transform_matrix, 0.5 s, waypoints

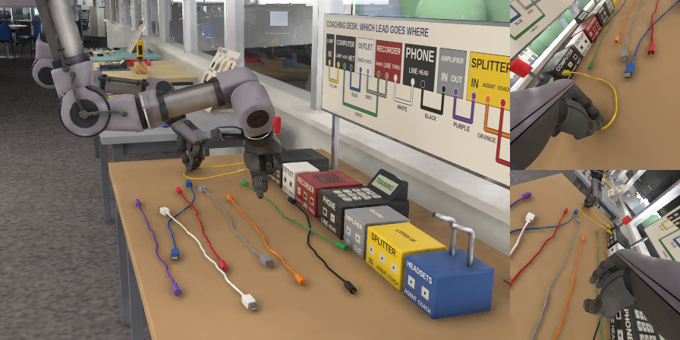R 456 -191 897, 14 -3 -99, 20 98 0, 29, tips 15 25 124, 22 69 125, 5 69 126, -11 40 67, -27 38 59. L 348 328 820, -3 2 -100, -80 60 3, 0, tips 15 -42 124, 21 -50 126, 5 -48 125, -12 -43 56, -28 -40 51. Base. Camera 207 -1484 1291, 18 95 -26, 98 -18 0
right matrix: -0.971 0.196 0.139 0.456 0.193 0.981 -0.030 -0.191 -0.142 -0.002 -0.990 0.897; gripper: 0.029; thumb: 0.015 0.025 0.124; index: 0.022 0.069 0.125; middle: 0.005 0.069 0.126; ring: -0.011 0.040 0.067; little: -0.027 0.038 0.059
left matrix: -0.596 -0.802 -0.026 0.348 -0.803 0.596 0.016 0.328 0.002 0.030 -1.000 0.820; gripper: 0.000; thumb: 0.015 -0.042 0.124; index: 0.021 -0.050 0.126; middle: 0.005 -0.048 0.125; ring: -0.012 -0.043 0.056; little: -0.028 -0.040 0.051
base: 0.000 0.000 0.000

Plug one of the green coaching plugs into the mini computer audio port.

right matrix: -0.971 0.196 0.140 0.457 0.193 0.981 -0.031 -0.191 -0.143 -0.003 -0.990 0.898; thumb: 0.015 0.024 0.124
left matrix: -0.596 -0.803 -0.027 0.347 -0.803 0.596 0.018 0.330 0.002 0.032 -0.999 0.872; gripper: 0.030; thumb: 0.015 -0.024 0.125; index: 0.023 -0.069 0.126; middle: 0.005 -0.069 0.125; ring: -0.012 -0.040 0.065; little: -0.027 -0.038 0.059
